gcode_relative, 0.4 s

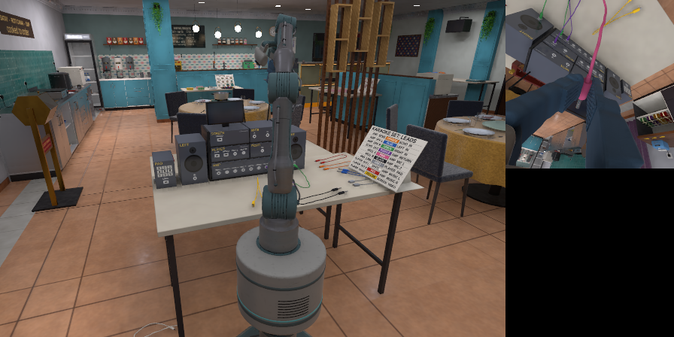R 487 -86 1383, 37 15 -92, -47 88 -5, 11. Base. Camera -931 313 1511, 91 -20 -36, -22 -98 -1

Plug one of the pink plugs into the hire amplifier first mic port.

G91 G1 X-48.3 Y-7.8 Z-5.7 A0.7 B2.6 C-6.3 S0.0
